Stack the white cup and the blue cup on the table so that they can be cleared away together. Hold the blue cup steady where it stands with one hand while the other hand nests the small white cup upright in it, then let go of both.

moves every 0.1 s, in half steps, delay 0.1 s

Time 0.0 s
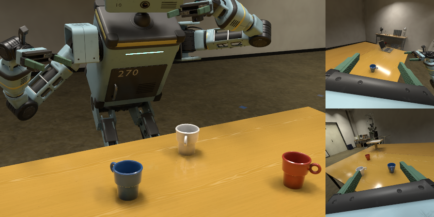C520 R416575558585513448449492414110e359635625 L518539598450507414416518551110e608566678

hold
R510508495506498498500 L504508498498502502500
R527522486516496495500 L510518493494504506500
R543532479524494493500 L519530487490506507500
R558540475531494492500 L521536485487506509500
R565540478534492494500 L523542485487508509500
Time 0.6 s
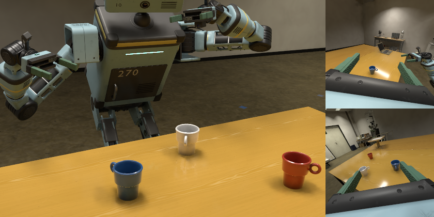C520 R423581555587517453452506413110e359634624 L521544596446500416417517553110e609572680

R573540482534490496500 L525546484489510509460
R581540485534490498500 L529548482489510509460
R587538489534492500500e511478457 L527548482491510509460
R592534496534492502500e519478449 L525550484493510510460
R598532502534490504500e528476442 L527550484494510508473
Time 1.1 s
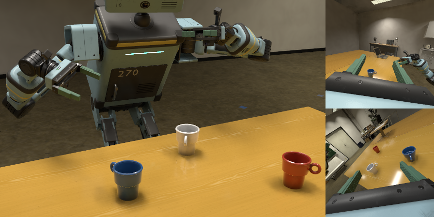C520 R445592550591528469460536416110e360629615 L528556592439487422421515559070e611586687

R600530506532490508500e540478438 L525548484496512506500
R599530512529490512500e554484437 L525548482498512506500
R601528518527492516500e566488436 L527550482498512506500
R599526522525494518500e576492439 L527552484500512504500
R598524528521494521500 L527552486502512502500
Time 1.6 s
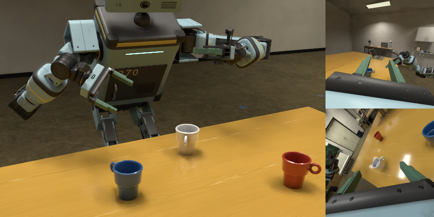C520 R473601553589544486461555426110e373624598 L535571587432481430427513567050e612585691

R596522532519496523500 L523550485504512502500
R594524536516500527500 L523550483506514500500
R590526540512502529500 L525552484506514498500
R586526539508504533500 L525554484506514498500
R580528539504506534500 L525554484508516496500
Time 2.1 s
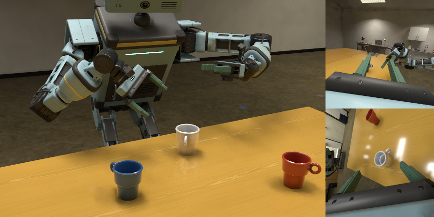C520 R499608562575566496448555435110e397620584 L542585583423484438437509577050e612581688

R568528536498510534500 L523552483510516495500
R556526531494512532500 L523552485510516495500e490490467
R547524525490514529500 L523552485508516493500
R539524518486516529500 L523550485509516491500
R531522512482518527500 L521548487511514491500
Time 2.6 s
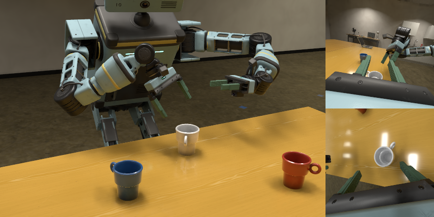C520 R516616571547587484425530441110e425610578 L549601579413495452451504587050e609580677

R524516507481518523500 L519542489511512491500
R518512501479518519500e542462497 L515536491508512493500
R512510497477518517500e531450492 L513530491506510492500
R506506494479516515500e524452493 L510524493504508492500
R504504494483512511500e518458495 L508518495504508494500
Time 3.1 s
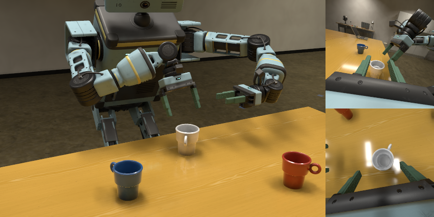C520 R521620571528588462413506451110e435601578 L554610577408504460460501592050e606581671

R502502494490508505500 L504512496
L500506498
hold
hold
R500504498
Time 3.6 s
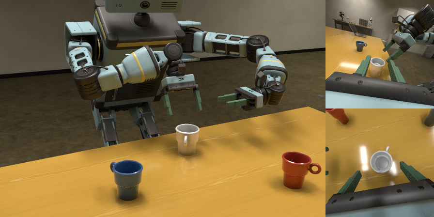C520 R521620570523586455411500455110e438596577 L554612576407507463463500593050e604581668

R503518488
R505536478
R508548472
R510554471
R512550473
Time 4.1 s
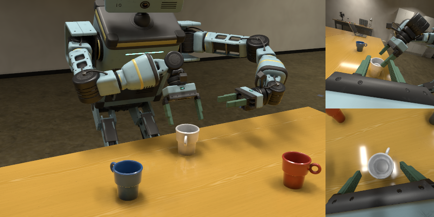C520 R523630564522587455411500455110e437600578 L554612576407507463463500593050e604581668

R511542479
R507532484
R505522488500500500460
R502512494
R502506498
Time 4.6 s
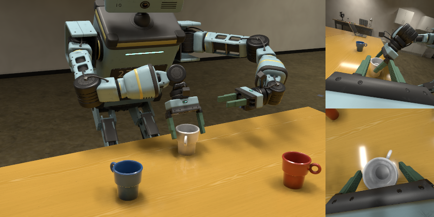C520 R525638560522587455411500455090e437604579 L554612576407507463463500593050e604581668

hold
hold
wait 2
R502496500500494500500
R502492500500488500500
R502488500500480500500
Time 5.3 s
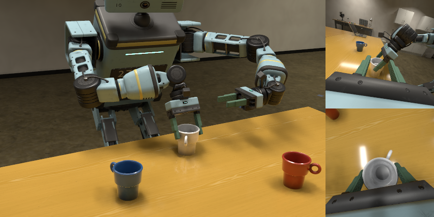C520 R525638560524587456412500452081e436603578 L554612576407507463463500593050e604581668

R502488502500474500500e481486491
R502490502500468500500
R504494502500466500500
R504496502500464500500
R502498504500464500500
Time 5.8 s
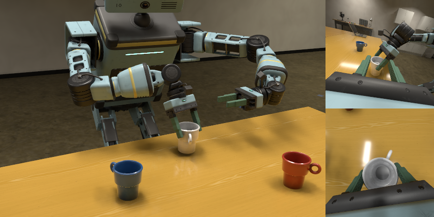C520 R526636560534587463426500432081e432601577 L554612576407507463463500593050e604581668

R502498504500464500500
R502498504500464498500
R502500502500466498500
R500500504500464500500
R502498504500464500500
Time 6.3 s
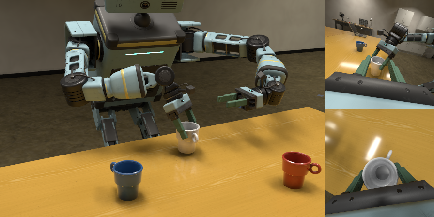C520 R526636561545586477454500411081e426602576 L554612576407507463463500593050e604581668

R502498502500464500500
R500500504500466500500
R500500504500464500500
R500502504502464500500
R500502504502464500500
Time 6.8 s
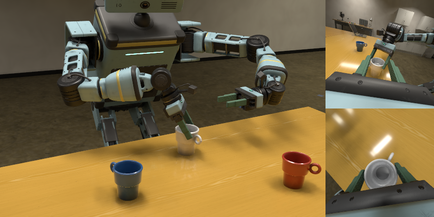C520 R527635562550586493487500401082e424601575 L554612576407507463463500593050e604581668

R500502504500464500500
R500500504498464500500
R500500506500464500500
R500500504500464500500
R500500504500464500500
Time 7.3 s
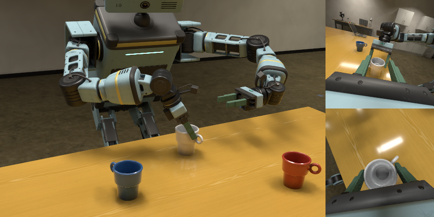C520 R527636564549586512525500403084e427601576 L554612576407507463463500593050e604581668

R498500504500464500500
R498500504500464500500
R498500504500466500500
R498500504500464500500
R498500502500464500500
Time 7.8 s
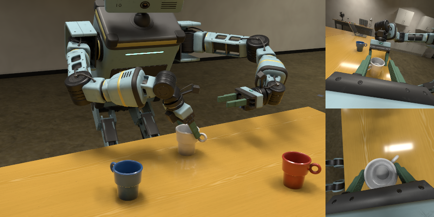C520 R526635565542586528556500417080e433600577 L554612576407507463463500593050e604581668

R498502504500464502500
R498502504500466502500
R498506502500470500500
R498510502500472500500
R498514502500480502500
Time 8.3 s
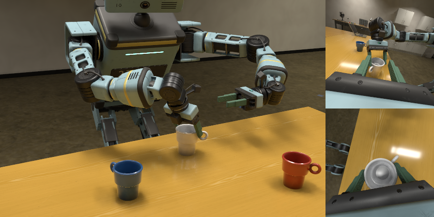C520 R526636565532586539577500437080e440598578 L554612576407507463463500593050e604581668

R498516502500488502500
R498520502500492502500
R498522502
hold
L502502498
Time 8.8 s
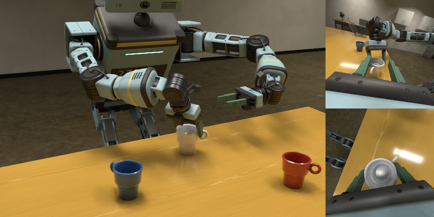C520 R525636565528586542584499446081e443597579 L554612576407507463463500593050e604581668

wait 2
R500510500
R500498500500498500500
R500492500500490500500
R498490502500482500500
R498492502500476500500
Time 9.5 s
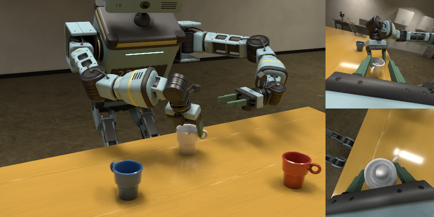C520 R525635565525586544587499451080e446595580 L554613576407507463463500593050e604581668

R498498502500470500500
R496502500500470500500
R496504500500474500500
R498506500500482500500
R500506500500490500500
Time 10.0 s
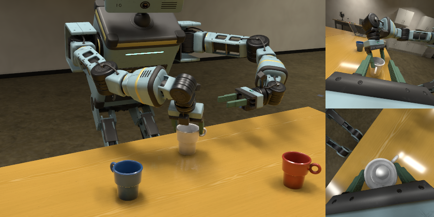C520 R525635566514586549596499473080e453592583 L554612576407507463463500593050e604581668

hold
hold
R500502500500500500529
hold
hold
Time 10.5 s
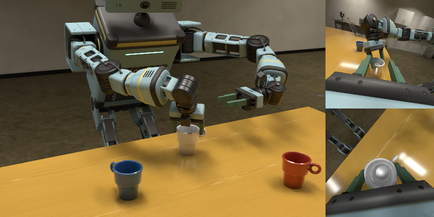C520 R525636566512586549597499478087e456592584 L554612576407507463463500593050e604581668

hold
R500496498
R498470492
R495440484500502500500
R491428475500510496500
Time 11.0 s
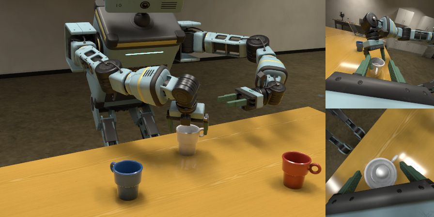C520 R524631565512586549597499477109e456588584 L554613576407507463463500593050e604581668

R486430471502520494500
R478444471503530490500
R470458470503534488500
R464472470505534488500
R464478470505536490500
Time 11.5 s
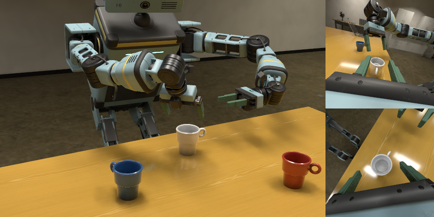C520 R518615557530584546589492455109e439587576 L554612576407507463463500593050e604581668

R466486472505534490500
R466490472505534488500
R464492472505534488500
R464494472505534488460
R466496474505534488460
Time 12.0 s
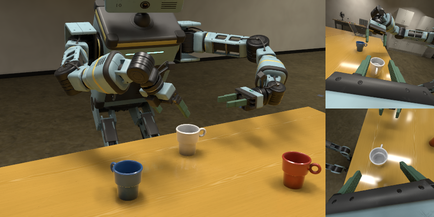C520 R509612550550578536570487430109e422591573 L554612576407507463463500593050e604581668

R466496474505536488460
R464496474505536490463
R464496472503534490500
R464496472503534488500
R464496472505534488500
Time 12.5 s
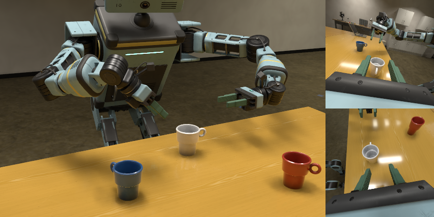C520 R498611541569570517538484409050e400598576 L554612576407507463463500593050e604581668

R464496472505536490500
R464496472503536490500
R462498474503534488500
R462498472505534488500e445500521
R462496470505534488500
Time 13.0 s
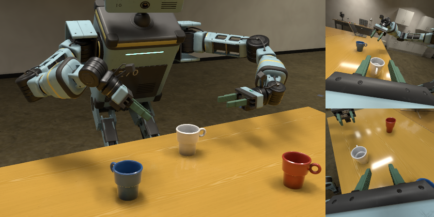C520 R488610534578562494504485401050e384599581 L554612576407507463463500593050e604581668

R460496471505534490500
R458498471503534490500
R458496469503536488500
R454496469505536488500
R452496467505534490500
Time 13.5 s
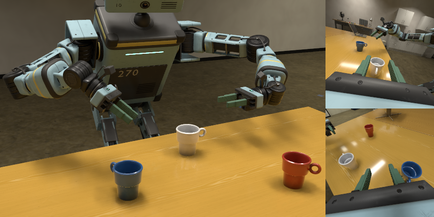C520 R477609526579555472473489404050e374599585 L554612576407507463463500593050e604581668

R452498467503534490500
R450496467503534488500
R448496467503534490500
R448496469502530492500
R454498471502522494500
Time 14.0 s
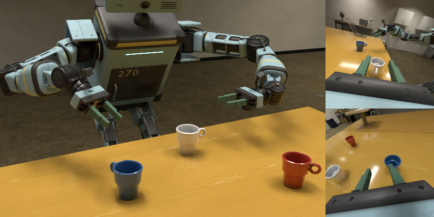C520 R462607517570548447441497420050e364598592 L554612576407507463463500593050e604581668

R461498476502512496500
R477500487
hold
hold
R502500500
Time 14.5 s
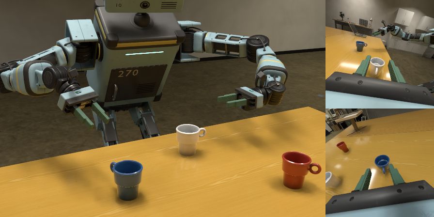C520 R455607513567547442434500424050e362597594 L554612576407507463463500593050e604581668

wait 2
R500506500 L500504500e502512502
R500518500e504530500 L500518500e507554512
R500536500e508558498 L502536500502500500500e509594519
R502548498e508570498 L504550500e507608516
R500556498e508572498 L502556500e501610512
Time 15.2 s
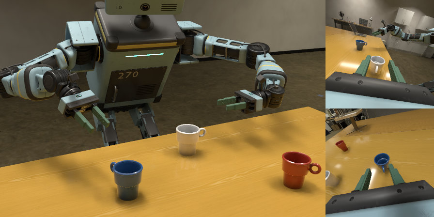C520 R455613513567548442435500424050e363608594 L554618576407507463463499593050e606598671

R500548498e506564498 L502546500e500594508
R500540500e504554498 L502538500500500502500e500578506
R500536500e504554496 L500536502e500574504
R500536500e504556496 L500538502e500576504
R500534500e506558496 L502536500e498580504
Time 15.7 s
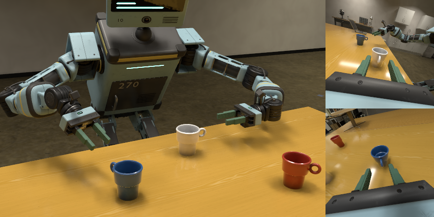C520 R455625512567547442435500424050e364621593 L554630576407507463463499593050e606618672

R500524500e506556494 L500524500e496578502
R498510502e506540494 L500508502498500500500e494562502
Re504518498 Le494532502
R500496500
hold
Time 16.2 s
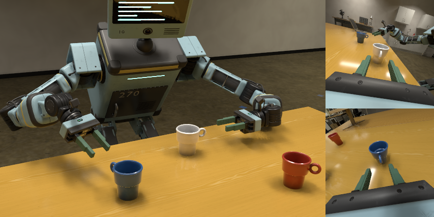C520 R455629513567547442435500424050e365633592 L555635576407507463463500593050e605635673

hold
hold
Le504488500
Le510472501
Le514466501
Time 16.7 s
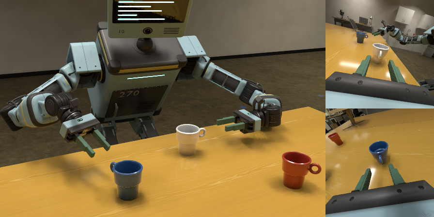C520 R455630513567547442435500424050e366633592 L554635576407507463463500593050e605634673

L500500500e512466499
Le510466499
L498500500e508466495
Le508466496
L500500498e506464494
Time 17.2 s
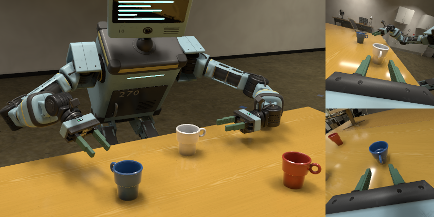C520 R455630513567547442435500424050e366633592 L554635576407506463463500593050e608622672

L500500498500500498500e506462496
Le504466494
Le502468494
Le500470492
hold
